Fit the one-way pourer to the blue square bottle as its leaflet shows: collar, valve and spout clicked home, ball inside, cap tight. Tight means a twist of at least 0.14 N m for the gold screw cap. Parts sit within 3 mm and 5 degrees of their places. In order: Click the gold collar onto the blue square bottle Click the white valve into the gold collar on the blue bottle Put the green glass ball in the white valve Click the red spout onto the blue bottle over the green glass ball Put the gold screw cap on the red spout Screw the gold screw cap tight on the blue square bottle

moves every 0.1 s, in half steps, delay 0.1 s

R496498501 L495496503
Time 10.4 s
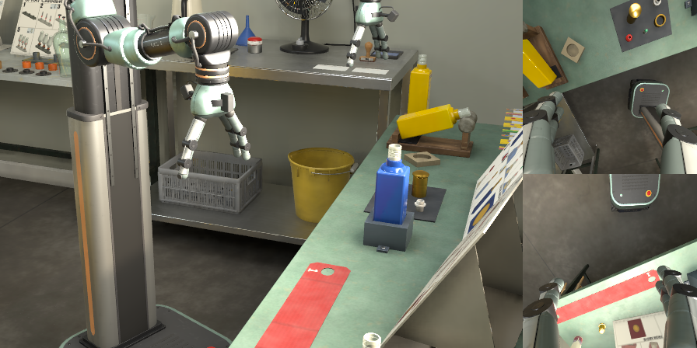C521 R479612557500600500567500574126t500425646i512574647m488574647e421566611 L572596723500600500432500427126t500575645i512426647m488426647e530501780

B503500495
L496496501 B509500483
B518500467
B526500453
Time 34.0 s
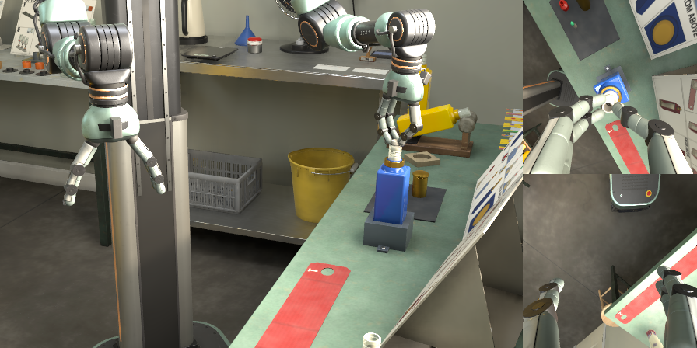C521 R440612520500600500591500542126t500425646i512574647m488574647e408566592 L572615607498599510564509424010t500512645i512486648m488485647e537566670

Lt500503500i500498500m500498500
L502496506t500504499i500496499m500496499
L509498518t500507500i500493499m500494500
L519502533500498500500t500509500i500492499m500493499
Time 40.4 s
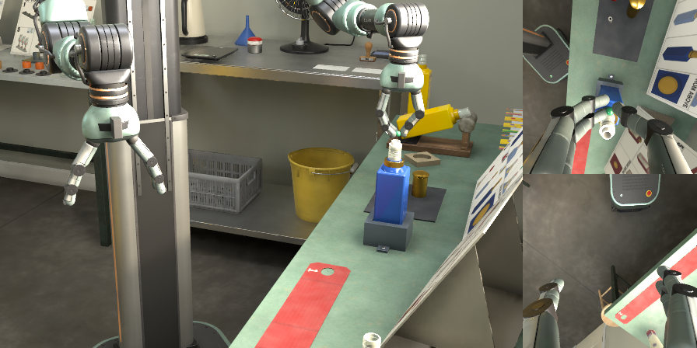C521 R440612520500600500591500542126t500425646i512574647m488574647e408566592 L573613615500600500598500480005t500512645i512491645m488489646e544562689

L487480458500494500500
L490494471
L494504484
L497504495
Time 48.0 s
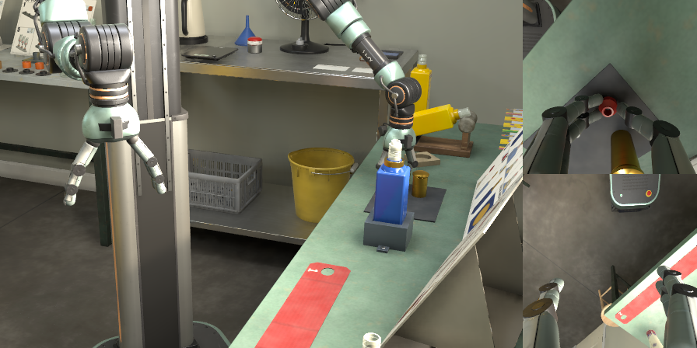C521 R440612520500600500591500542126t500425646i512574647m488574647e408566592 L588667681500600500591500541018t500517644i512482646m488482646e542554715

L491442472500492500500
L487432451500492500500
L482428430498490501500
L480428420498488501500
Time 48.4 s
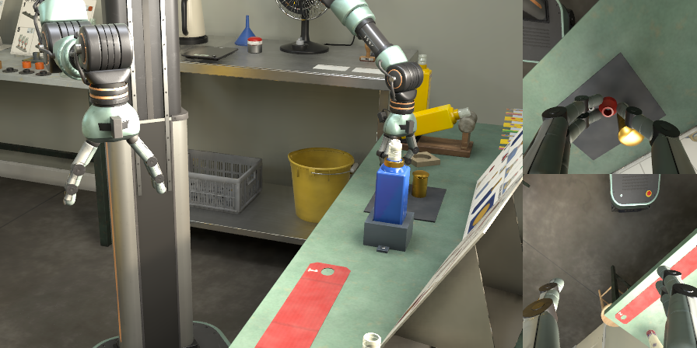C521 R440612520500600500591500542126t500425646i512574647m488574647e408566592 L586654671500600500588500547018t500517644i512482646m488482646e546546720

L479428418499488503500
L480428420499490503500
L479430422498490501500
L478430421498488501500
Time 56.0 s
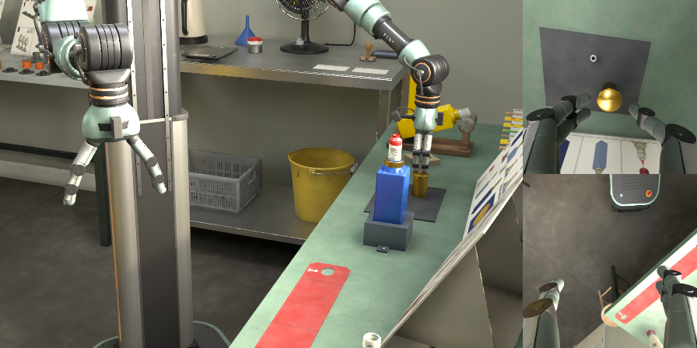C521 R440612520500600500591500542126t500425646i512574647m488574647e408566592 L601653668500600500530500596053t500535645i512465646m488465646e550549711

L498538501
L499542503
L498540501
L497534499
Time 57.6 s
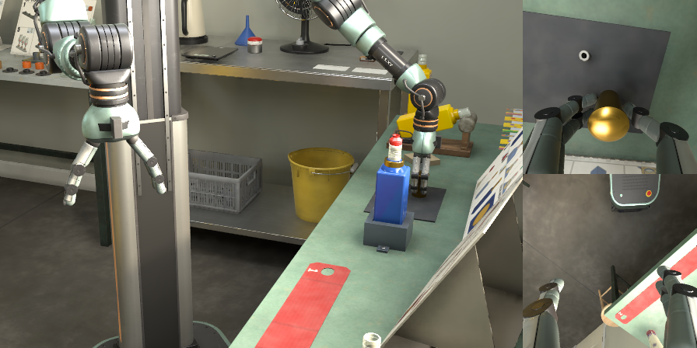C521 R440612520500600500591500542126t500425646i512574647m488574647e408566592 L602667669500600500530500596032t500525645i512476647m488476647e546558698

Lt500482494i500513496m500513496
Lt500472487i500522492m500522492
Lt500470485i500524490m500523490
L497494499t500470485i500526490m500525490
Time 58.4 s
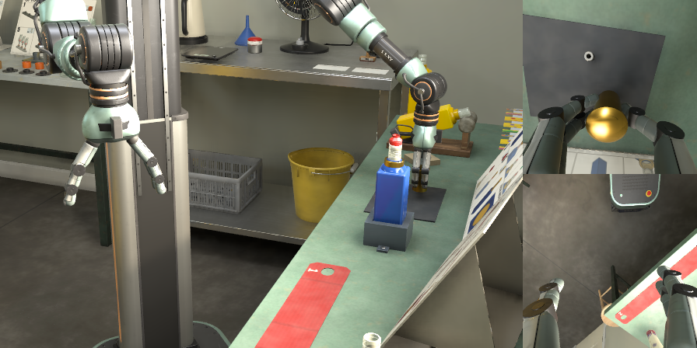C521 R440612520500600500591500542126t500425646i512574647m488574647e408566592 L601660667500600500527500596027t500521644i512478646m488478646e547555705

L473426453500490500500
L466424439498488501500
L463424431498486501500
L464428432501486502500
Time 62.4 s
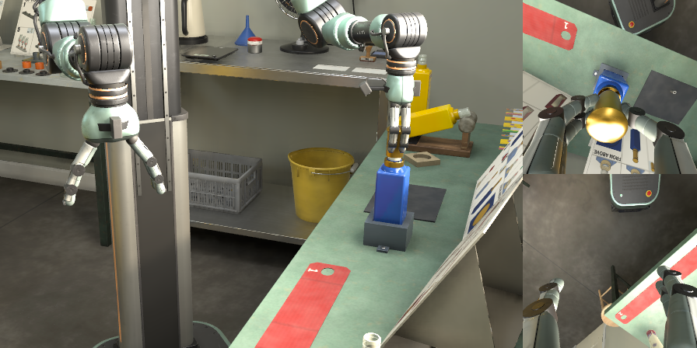C521 R440612520500600500591500542126t500425646i512574647m488574647e408566592 L571619606499600498524502597027t500521644i512478646m488478646e538566680

L501500502500608500500
L501500502500610500500
L501500502500610500500
L498500501500608500500
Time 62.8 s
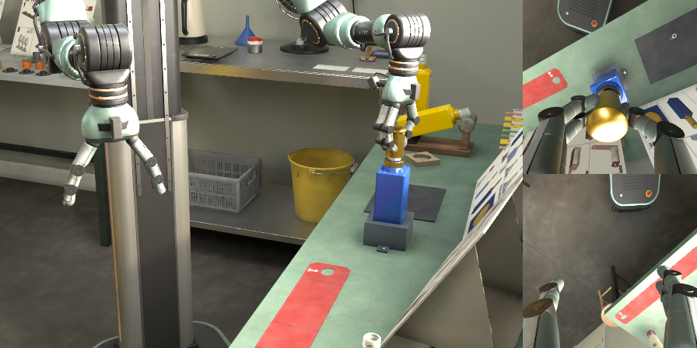C521 R440612520500600500591500542126t500425646i512574647m488574647e408566592 L571619606497600499588503548027t500521644i512478646m488478646e538566679

L498500501499610498500
L498500501499610498500
L501500502502608499500
L500500500502608499500
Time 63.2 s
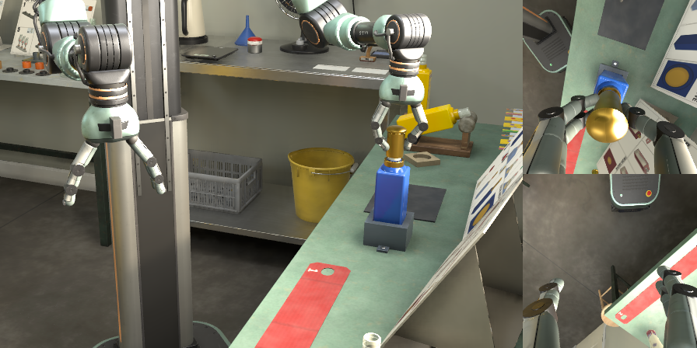C521 R440612520500600500591500542126t500425646i512574647m488574647e408566592 L571619607498600501594503467027t500521644i512478646m488478646e538566677

L498500501500608500500
L498500501500608500500
L497500499500608500500
L497500499500608500500
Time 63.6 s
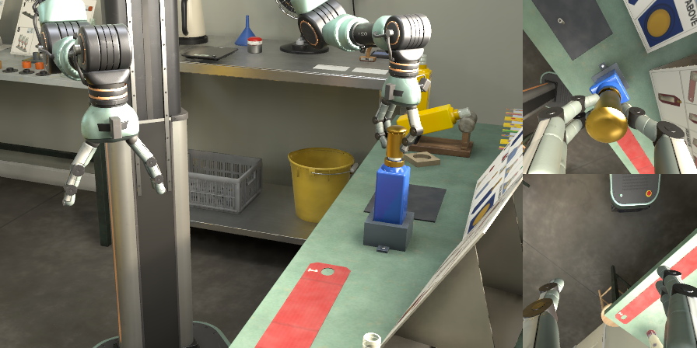C521 R440612520500600500591500542126t500425646i512574647m488574647e408566592 L572619607499600503540503408027t500521644i512478646m488478646e537567676

L498500501500610500500
L498500501499610498500
L498500501498608501500
L497500502500608500500
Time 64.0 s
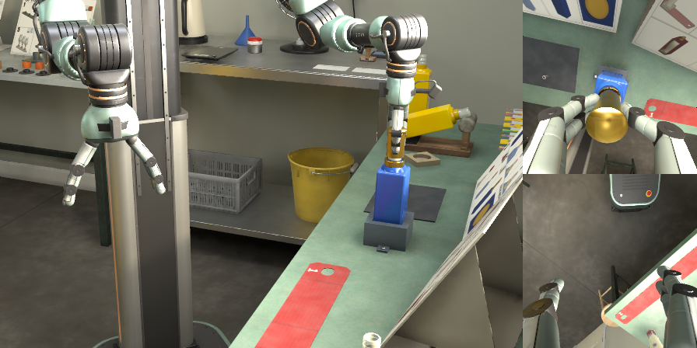C521 R440612520500600500591500542126t500425646i512574647m488574647e408566592 L572619607501600502459503409027t500521644i512478646m488478646e536567676

L498500504500608500500
L498500504500608500500
L498500504500610500500
L498500504500610500500
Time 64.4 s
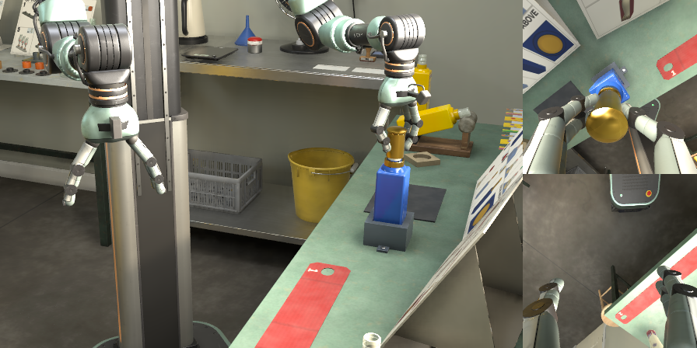C521 R440612520500600500591500542126t500425646i512574647m488574647e408566592 L572619606503600501405503468027t500521644i512478646m488478646e536568677

L498498504500610500500
L499498503500610500500
L499500503500608500500
L499500503500600500500
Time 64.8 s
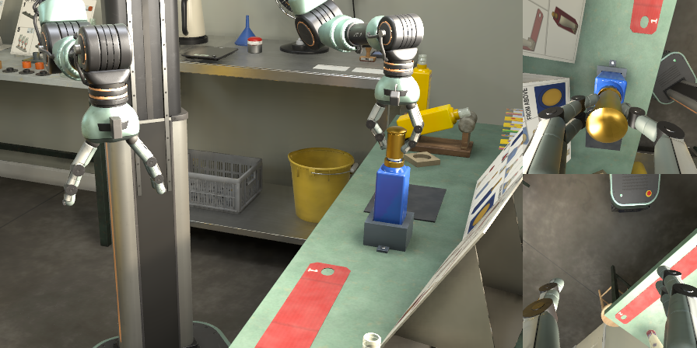C521 R440612520500600500591500542126t500425646i512574647m488574647e408566592 L572619606503600499413503549027t500522644i512478646m488478646e536568679

L499500503500586500500
L499500503500550500500
L499498503501518502500
hold
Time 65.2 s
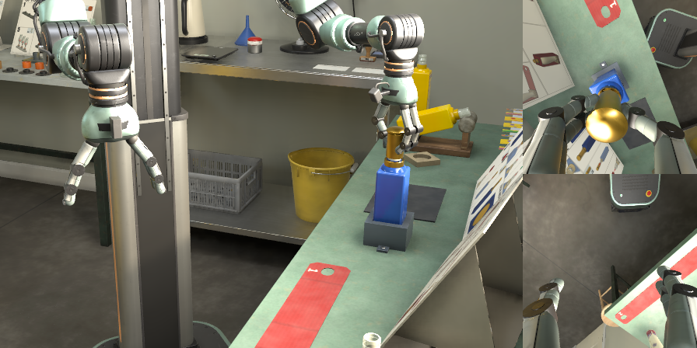C521 R440612520500600500591500542126t500425646i512574647m488574647e408566592 L572619606501600498440502580027t500521644i512478646m488478646e537567679

L498500501500500500500
hold
hold
L498498501500502500500t500478491i500520492m500519493
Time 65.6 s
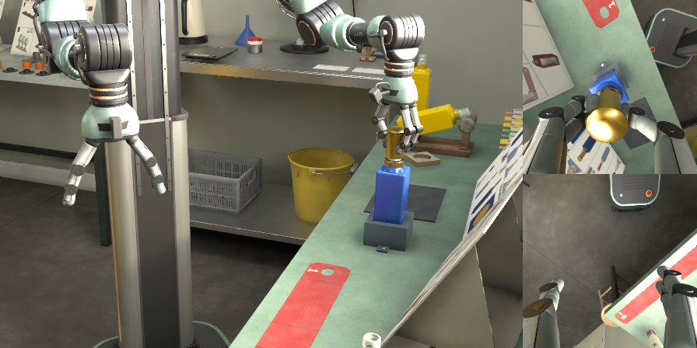C521 R440612520500600500591500542126t500425646i512574647m488574647e408566592 L572619606502600498440503580027t500521644i512478646m488478646e536567679

L498496501500504500500t500492498i500507498m500507498
L498496501500506500500t500501500i500499500m500499500
Lt500502500i500498500m500498500
L498498501500492500500t500503500i500497500m500497500
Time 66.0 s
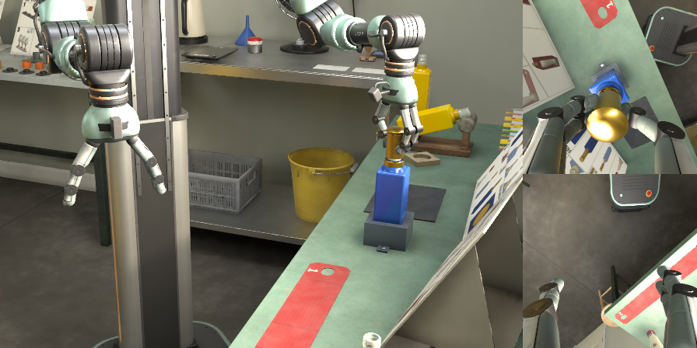C521 R440612520500600500591500542126t500425646i512574647m488574647e408566592 L572619606501600498443502582031t500524645i512476646m488476646e537567680

L498498501500476500500t500503500i500496500m500496500
L497496502500442500500t500507500i500493500m500493500
L498496501499410503500i500495500m500495500
L498498501499394503500
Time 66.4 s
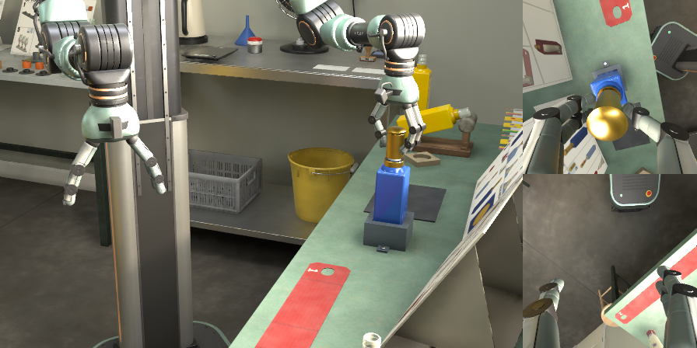C521 R440612520500600500591500542126t500425646i512574647m488574647e408566592 L572619606501600499414501551043t500530645i512470646m488470646e537567679

L500498500500392500500t500502500
L500498500500390500500i500499500
L498498501501392502500
L498498501501390502500t500500501
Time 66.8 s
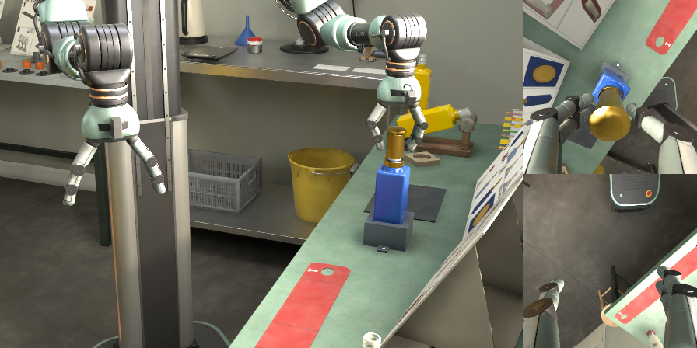C521 R440612520500600500591500542126t500425646i512574647m488574647e408566592 L573619607501600500404501471045t500532645i512469646m488470646e537567678

L499498498500392500500
L499498498500392500500
L498498501500390500500
L499498503500392500500
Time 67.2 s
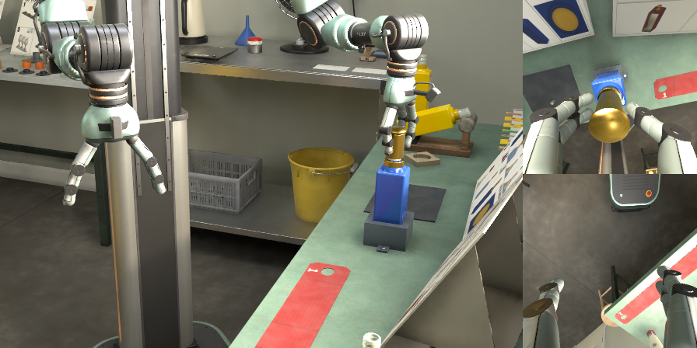C521 R440612520500600500591500542126t500425646i512574647m488574647e408566592 L572619607500600501457500409046t500532646i512469646m488470646e537567677

L499498503499394498500
L499498503500394500500
L498498501500390500500
L498496501500390500500
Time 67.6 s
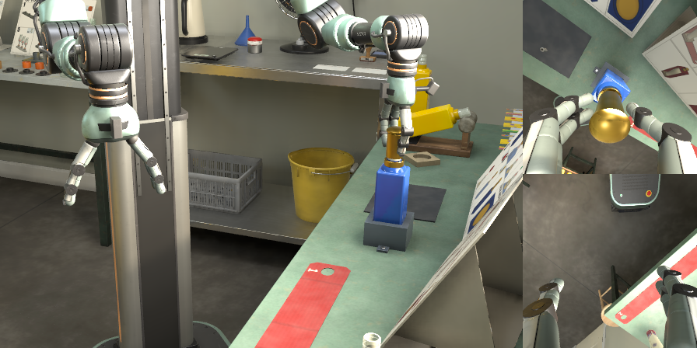C521 R440612520500600500591500542126t500425646i512574647m488574647e408566592 L572619607500600500538500407046t500532646i512469646m488470646e537567678

L498496501500392500500
L499498503502392499500
L499498503500392500500
L498498504500390500500
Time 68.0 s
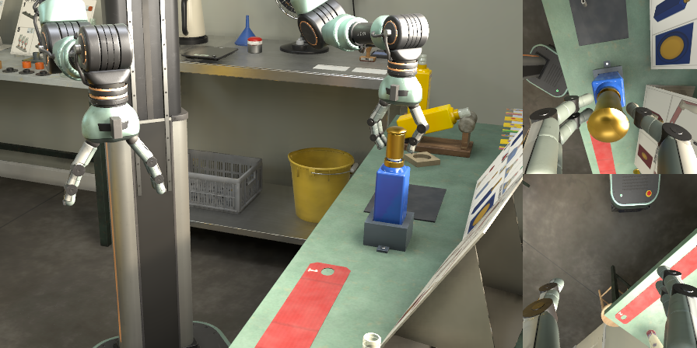C521 R440612520500600500591500542126t500425646i512574647m488574647e408566592 L571619607500600500593501464046t500532646i512469646m488470646e537567678

L498498504500390500500
L498498501500390500500
L498498501500392500500
L497498502500392500500
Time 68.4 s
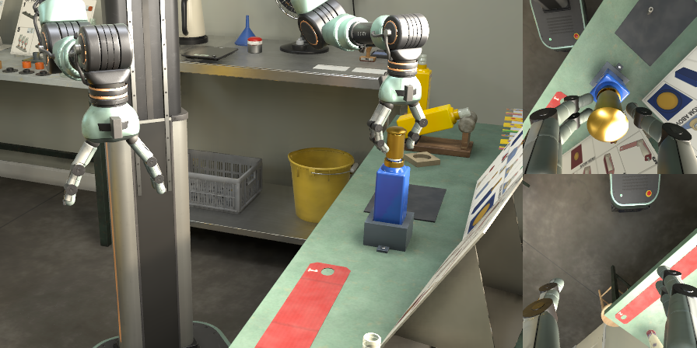C521 R440612520500600500591500542126t500425646i512574647m488574647e408566592 L571619606499600500589501545046t500532646i512469646m488470646e537567678

L497498502500390500500
L497498502500392500500
L497498502500400500500
L498498501500438500500
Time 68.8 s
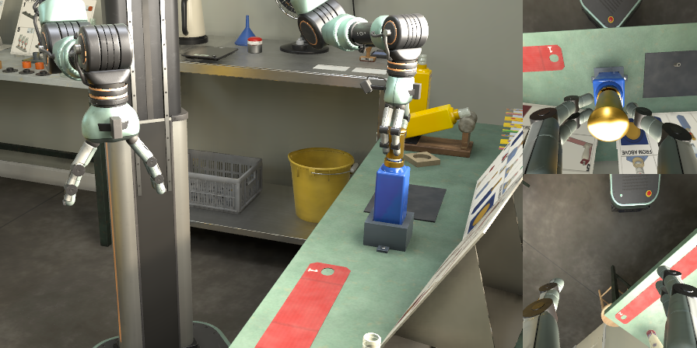C521 R440612520500600500591500542126t500425646i512574647m488574647e408566592 L571619605499600500529500596046t500532646i512469646m488470646e537567678

L498498501500476500500
hold
hold
Lt500496500i500504500m500503500
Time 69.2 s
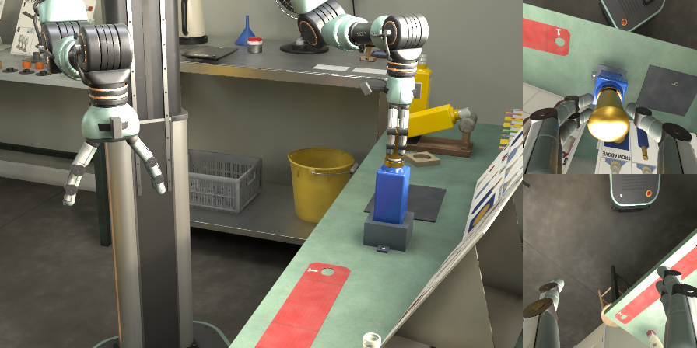C521 R440612520500600500591500542126t500425646i512574647m488574647e408566592 L572619605499600500519500598046t500532646i512469646m488470646e537567678

Lt500489500i500511500m500510500
Lt500492498i500506499m500506499
Lt500497500i500502500m500501500
Li500499500m500504500
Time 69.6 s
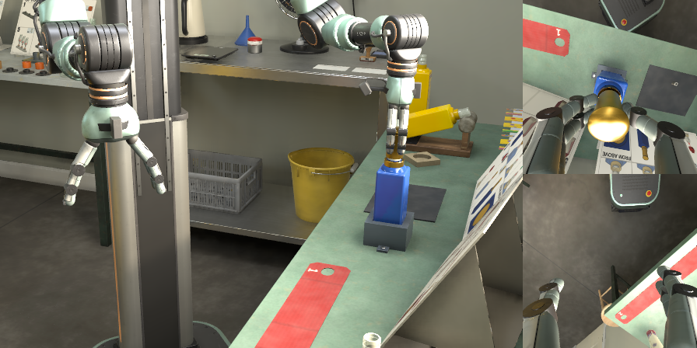C521 R440612520500600500591500542126t500425646i512574647m488574647e408566592 L572619605499600500519500598032t500525645i512475646m488476646e537567678

Lm500503501
L498496501500508500500
L498498501500546500500t500494498i500504499m500503499
L499498503500588500500t500486495i500510497m500509497
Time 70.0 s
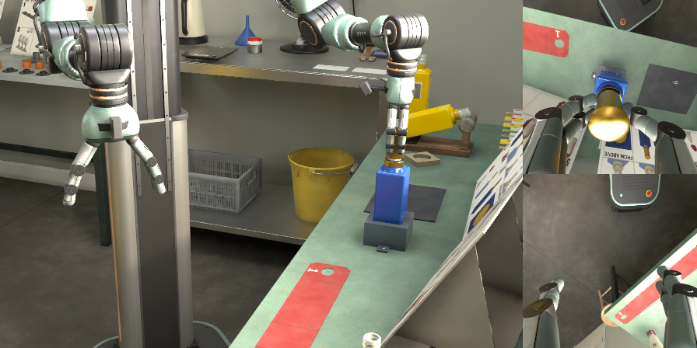C521 R440612520500600500591500542126t500425646i512574647m488574647e408566592 L571619605499600500535500594032t500525646i512475646m488478647e537567678

L499498503500604500500t500484494i500511497m500510496
L498498501499606498500t500483494i500513497m500513496
L498498501499608498500t500481493i500515496m500515495
L497498502500610500500t500479492i500516495m500516494
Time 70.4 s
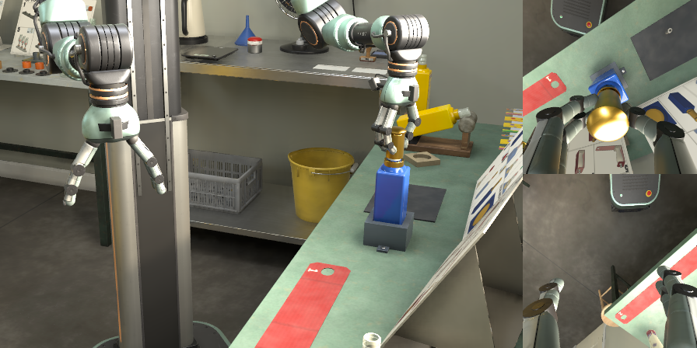C521 R440612520500600500591500542126t500425646i512574647m488574647e408566592 L571619606500600500592500539028t500522645i512477646m488478646e537567678

L497498502500606500500t500477490i500519494m500519493
L498498501500610500500t500474488i500521492m500521492
L498498501500610500500t500471486i500523491m500523491
L498498501500610500500
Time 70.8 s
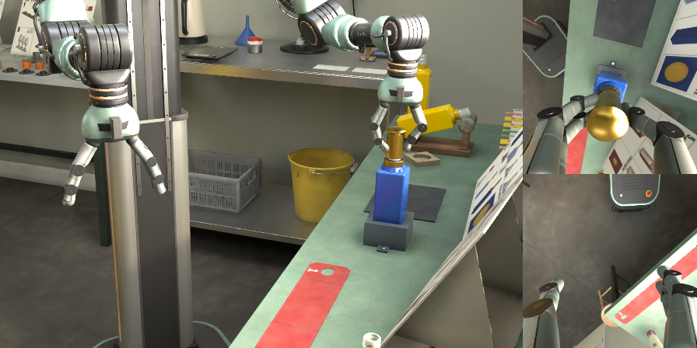C521 R440612520500600500591500542126t500425646i512574647m488574647e408566592 L571619607499600500591501459027t500521644i512477646m488479646e537567678

L497498502499608498500t500472486
L497498502499610498500
L498498501500608500500
L498498501500608500500
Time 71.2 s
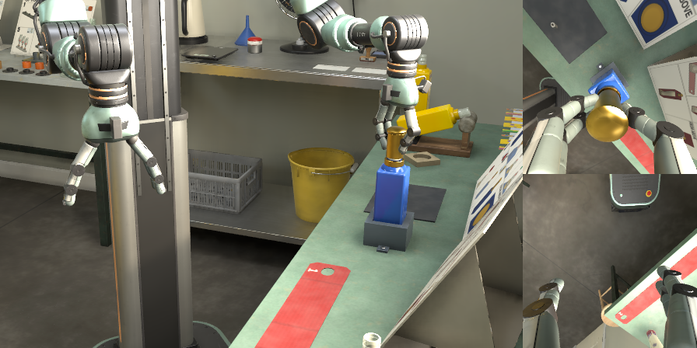C521 R440612520500600500591500542126t500425646i512574647m488574647e408566592 L572619607500600501531501405026t500521644i512477646m488479646e537567677

L498498501500608500500
L498498501500610500500t500475489i500521492m500521492
L498498501500608500500t500472487i500523491m500523491
L498498504500608500500
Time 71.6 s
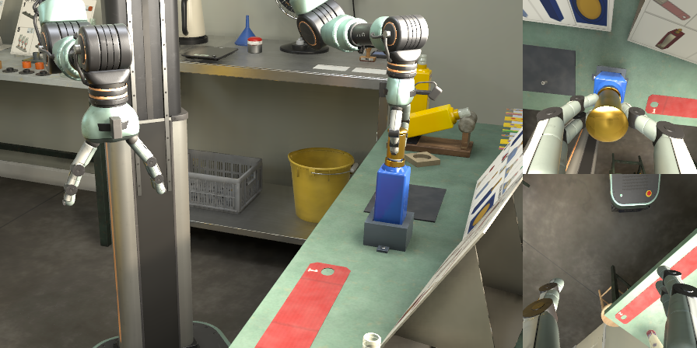C521 R440612520500600500591500542126t500425646i512574647m488574647e408566592 L572620607500600501452501412026t500521644i512477646m488479646e537567677

L498498504498610501500t500475489i500521492m500521492
L498498504498610501500t500472487i500523491m500523491
L499498503500610500500
L499498503500610500500
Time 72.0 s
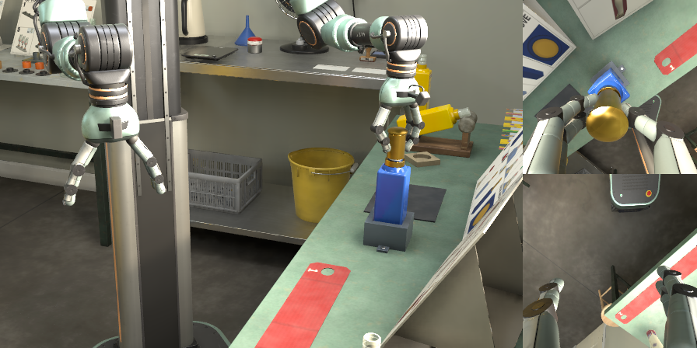C521 R440612520500600500591500542126t500425646i512574647m488574647e408566592 L573620607500600500403500476026t500521644i512477646m488479646e537567678

L498498501500610500500
L498498501500610500500
L499498503500610500500
L499498503498602501500
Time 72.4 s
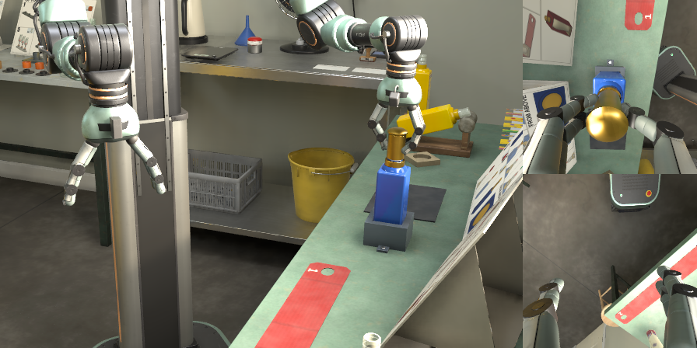C521 R440612520500600500591500542126t500425646i512574647m488574647e408566592 L573620606500600500417500556026t500521644i512477646m488479646e537567678

L498498501500570500500t500476489i500521492m500521492
L498498501500530500500t500473487i500523491m500523491
L498496501500510500500t500478490i500519493m500519493
Lt500481493i500516495m500516495
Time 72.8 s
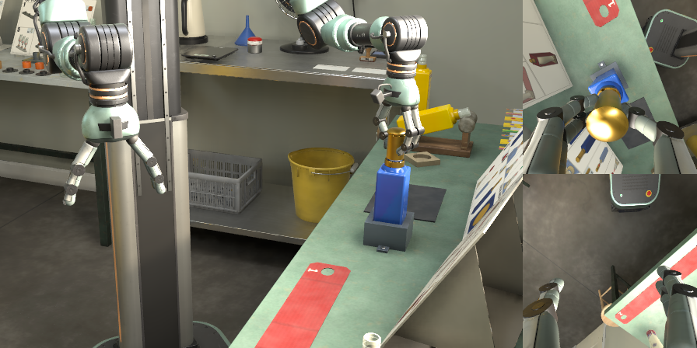C521 R440612520500600500591500542126t500425646i512574647m488574647e408566592 L573620606500600500440500580027t500521644i512477646m488479646e537567678

hold
hold
L497496502500502500500t500490497i500508498m500508498
L496496501500504500500t500499500i500500501m500500499
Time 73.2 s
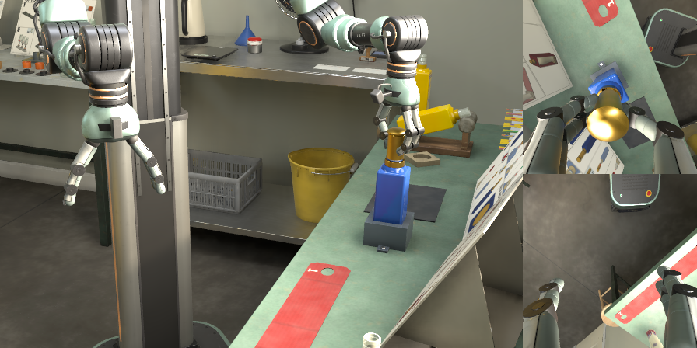C521 R440612520500600500591500542126t500425646i512574647m488574647e408566592 L572620606500600500441500580027t500522645i512477646m488479646e537567678

L497494499500506500500t500501500i500498500m500498500
L498494501t500502500i500497500m500497500
L498496501500492500500t500503499i500496499m500496500
L498498501500476500500t500506499i500494500m500493500
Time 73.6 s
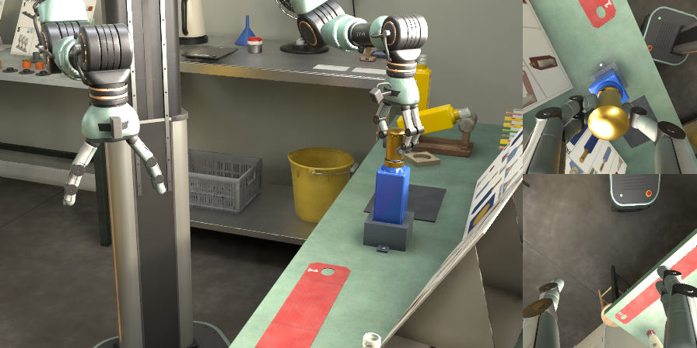C521 R440612520500600500591500542126t500425646i512574647m488574647e408566592 L572619606500600500441500580034t500526645i512474646m488476646e537567678

L498498501500442500500t500507500
L498498504500408500500
L497498502500396500500
L498498501499394498500t500501500
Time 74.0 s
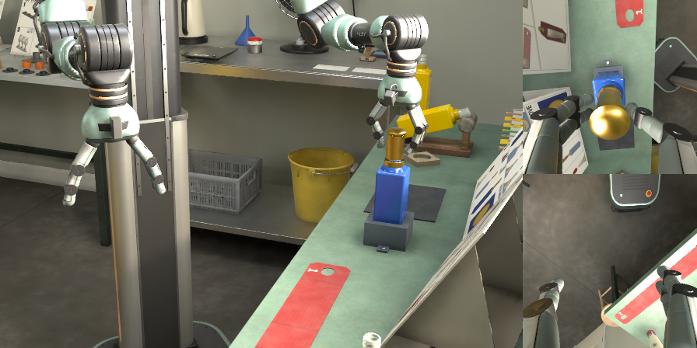C521 R440612520500600500591500542126t500425646i512574647m488574647e408566592 L573619606500600500406500533045t500532645i512470646m488470646e537567678

L498498501499390498500
L498498501500392500500
L497498499500390500500
L497498499500392500500
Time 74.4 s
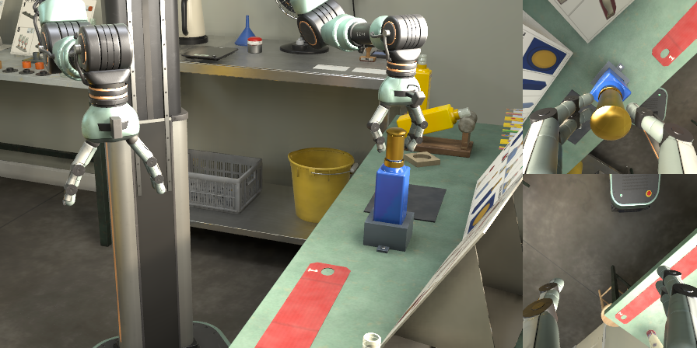C521 R440612520500600500591500542126t500425646i512574647m488574647e408566592 L573619607500600500412500452046t500532645i512470646m488470646e537567678

L498498501500390500500
L498498501500392500500
L498498501500392500500
L498498501500394500500
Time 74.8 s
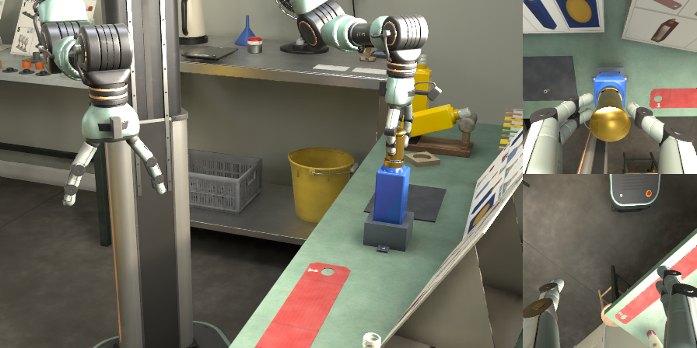C521 R440612520500600500591500542126t500425646i512574647m488574647e408566592 L572619607500600500476500403046t500532645i512470646m488470646e537567678

L499498503500390500500
L501498502500392500500
L499498503500392500500
L498496501500392500500
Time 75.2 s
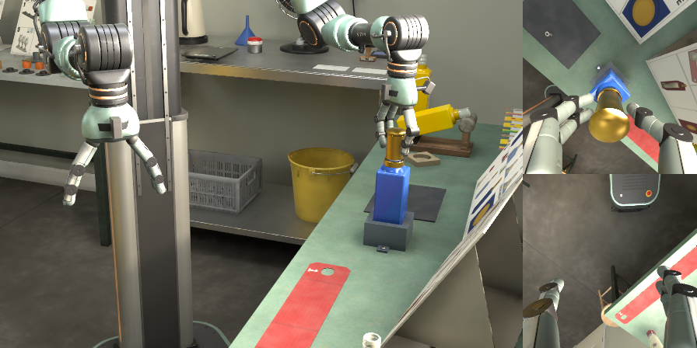C521 R440612520500600500591500542126t500425646i512574647m488574647e408566592 L571619607499600500555500417046t500532645i512470646m488470646e537567678

L498496501502390499500
L499498503502390499500
L498498504500390500500
L497498502500390500500
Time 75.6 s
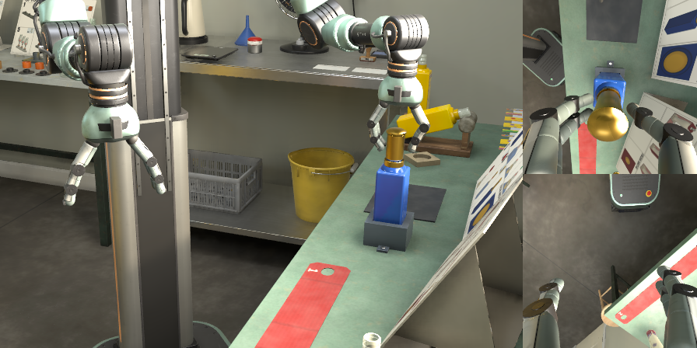C521 R440612520500600500591500542126t500425646i512574647m488574647e408566592 L571619607499600500599501485046t500532645i512470646m488470646e537567678

L497498502500392500500
L497498502500390500500
L499498503499392498500
L499498503500392500500
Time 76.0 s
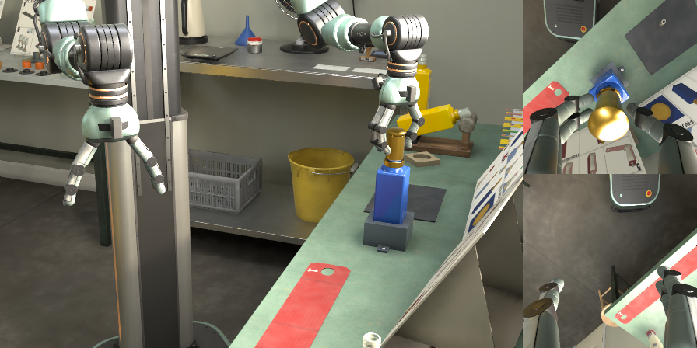C521 R440612520500600500591500542126t500425646i512574647m488574647e408566592 L571619606500600500578500563046t500532645i512470646m488470646e537567678

L497498502500392500500
L497498502500400500500
L497498502500436500500
hold
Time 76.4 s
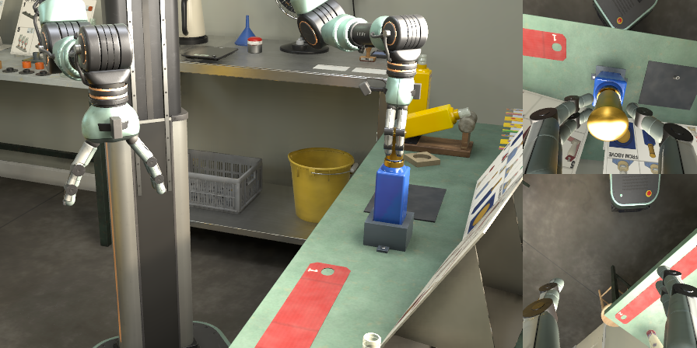C521 R440612520500600500591500542126t500425646i512574647m488574647e408566592 L571619606500600500520500598046t500532645i512470646m488470646e537567678

hold
L498496501500500500500
hold
Lt500497500i500504500m500504500
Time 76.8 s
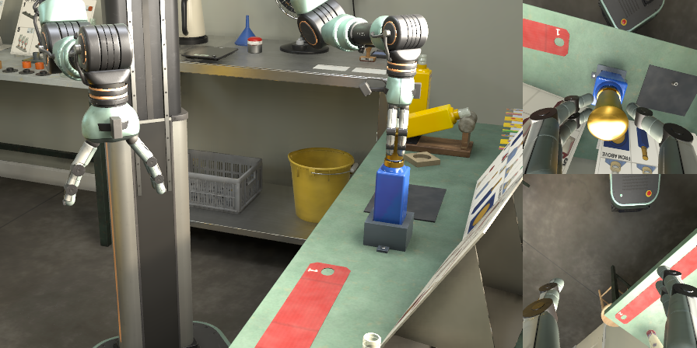C521 R440612520500600500591500542126t500425646i512574647m488574647e408566592 L572619605500600500519500598046t500532645i512470646m488470646e537567678

Lt500489500i500510500m500510500
Lt500493499i500505499m500505499
Lt500499500i500502500m500502500
Lt500496500m500504500
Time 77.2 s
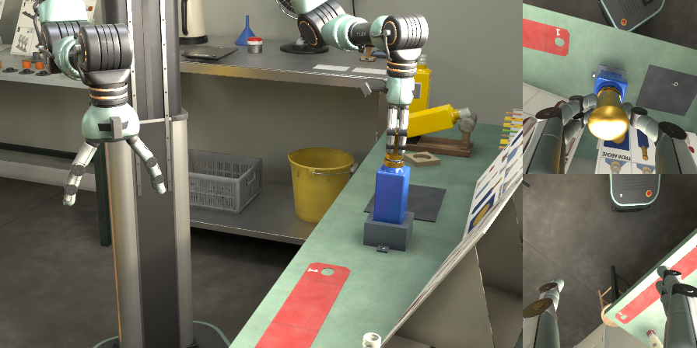C521 R440612520500600500591500542126t500425646i512574647m488574647e408566592 L572619605500600500519500598033t500525645i512475646m488475646e537567678

Lt500488497i500509498m500509498
Lt500476491i500519494m500518494
Lt500470485i500525491m500524491
L498498501500508500500t500473487i500522492m500522492
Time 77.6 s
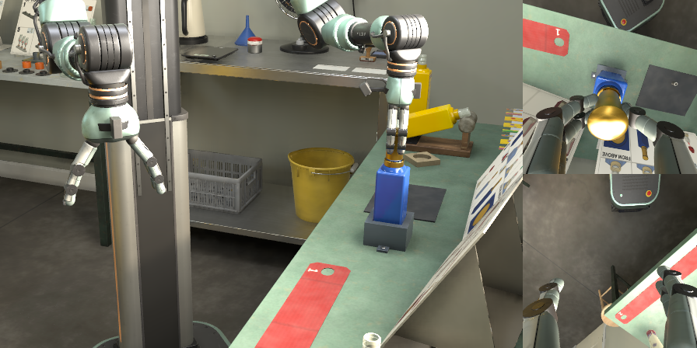C521 R440612520500600500591500542126t500425646i512574647m488574647e408566592 L572619605500600500519500598027t500522644i512477646m488478646e537567678

L498498501500546500500t500479491i500518494m500518494
L498498501500586500500t500480492i500517495m500517495
L498498501500604500500
L498498501500608500500t500478491i500518494m500518494
